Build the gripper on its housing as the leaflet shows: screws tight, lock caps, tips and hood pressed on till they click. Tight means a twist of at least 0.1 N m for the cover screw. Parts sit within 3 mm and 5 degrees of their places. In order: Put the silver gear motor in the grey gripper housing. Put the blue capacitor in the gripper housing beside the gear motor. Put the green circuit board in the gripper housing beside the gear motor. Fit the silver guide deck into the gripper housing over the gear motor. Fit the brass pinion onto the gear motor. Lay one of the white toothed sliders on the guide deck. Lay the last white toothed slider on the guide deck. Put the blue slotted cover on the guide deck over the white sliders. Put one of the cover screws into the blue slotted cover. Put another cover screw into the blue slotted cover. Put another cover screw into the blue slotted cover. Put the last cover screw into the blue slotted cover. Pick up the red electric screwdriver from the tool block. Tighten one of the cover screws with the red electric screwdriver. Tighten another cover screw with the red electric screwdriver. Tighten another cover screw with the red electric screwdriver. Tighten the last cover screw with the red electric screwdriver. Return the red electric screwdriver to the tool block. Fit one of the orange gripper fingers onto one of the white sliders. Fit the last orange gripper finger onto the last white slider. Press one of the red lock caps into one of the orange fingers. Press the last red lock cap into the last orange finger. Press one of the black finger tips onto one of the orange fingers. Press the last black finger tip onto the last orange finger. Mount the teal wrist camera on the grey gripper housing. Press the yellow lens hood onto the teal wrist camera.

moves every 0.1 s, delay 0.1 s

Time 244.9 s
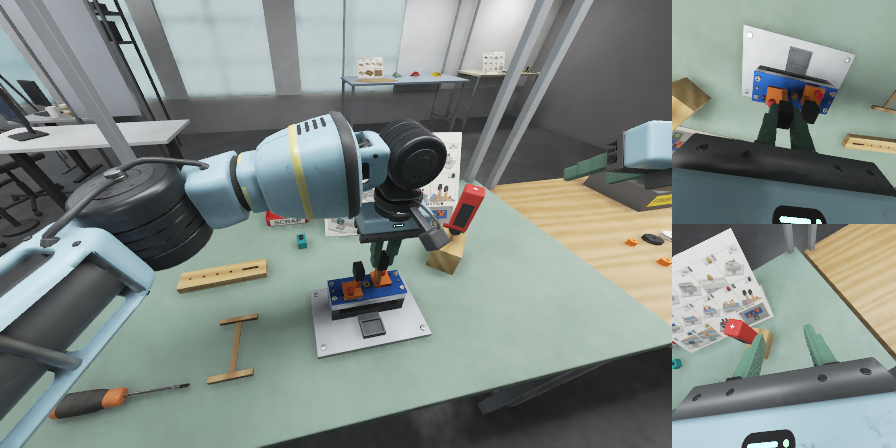C540 R606544335511570571599500485054e643534238 L521583321498600502402498483017e449537300 E500540

L499504499
L500503500
hold
hold
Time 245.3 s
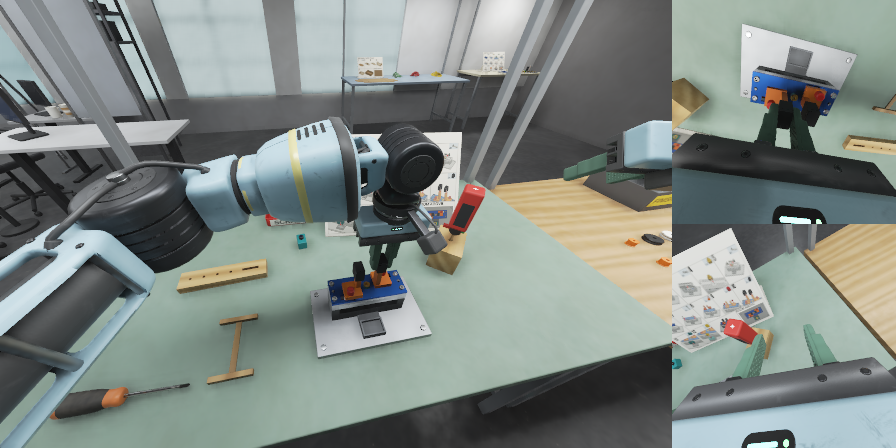C540 R606544335511570571599500485054e643534238 L521584321498600502402498483017e448538300 E500540

hold
L500504500
L500509501500501500500
L500512502
L500514501
